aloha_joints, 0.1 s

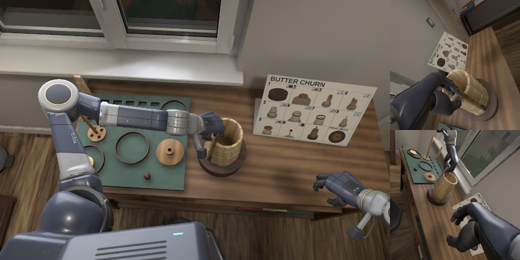R joints 91 97 -93 100 126 -61 -55, 404 -340 352, 0 0 -100, 57 82 0, 32, tips 15 23 124, 24 70 126, 6 70 125, -10 40 66, -22 38 59. L joints 38 92 -105 106 65 -43 39, 474 43 283, 0 -1 -100, -75 66 -1, 5, tips 16 -37 124, 24 -57 125, 7 -57 125, -10 -43 56, -22 -42 51. Torso joints 728. Base. Camera 123 -34 1195, 36 14 -92, 38 -93 0
[0.655, 1.613, -1.828, 1.845, 1.134, -0.754, 0.684, 0.05, 0.016, -0.037, 0.124, 0.024, -0.057, 0.125, 0.007, -0.057, 0.125, -0.010, -0.043, 0.056, -0.022, -0.042, 0.051, 1.581, 1.692, -1.629, 1.746, 2.195, -1.073, -0.955, 0.33, 0.015, 0.023, 0.124, 0.024, 0.070, 0.126, 0.006, 0.070, 0.125, -0.010, 0.040, 0.066, -0.022, 0.038, 0.059, 0.728, 0.000, 0.000, 0.000]

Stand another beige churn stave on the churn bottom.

[0.645, 1.584, -1.836, 1.833, 1.093, -0.757, 0.726, 0.00, 0.019, -0.060, 0.114, 0.022, -0.045, 0.121, 0.006, -0.045, 0.119, -0.010, -0.043, 0.056, -0.021, -0.041, 0.052, 1.581, 1.692, -1.629, 1.746, 2.195, -1.073, -0.955, 0.33, 0.015, 0.023, 0.124, 0.023, 0.071, 0.126, 0.006, 0.069, 0.125, -0.010, 0.040, 0.066, -0.021, 0.038, 0.060, 0.728, 0.000, 0.000, 0.000]
